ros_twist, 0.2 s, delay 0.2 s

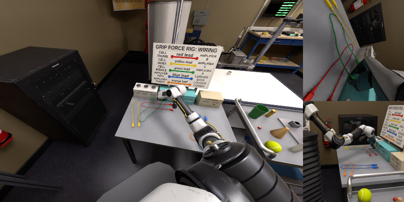R 546 -427 49, 38 -30 -87, 62 78 0, 0, tips 16 36 124, 16 58 125, 7 45 63, -10 43 56, -22 42 51. Base. Camera 67 -45 650, 61 -35 -71, -50 -87 0

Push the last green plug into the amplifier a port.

twist: {linear: {x: 0.002, y: -0.001, z: -0.003}, angular: {x: 0.02, y: 0.01, z: 0.00}}
gripper: {position: 0.000}
thumb: {thumb_x: 0.004, thumb_y: 0.021, thumb_z: -0.007}
index: {index_x: 0.005, index_y: -0.021, index_z: -0.011}
middle: {middle_x: 0.000, middle_y: 0.000, middle_z: 0.000}
ring: {ring_x: 0.000, ring_y: 0.000, ring_z: 0.000}
little: {little_x: 0.000, little_y: 0.000, little_z: 0.000}
cmd_vel: {linear: {x: 0.000, y: 0.000}, angular: {z: 0.00}}
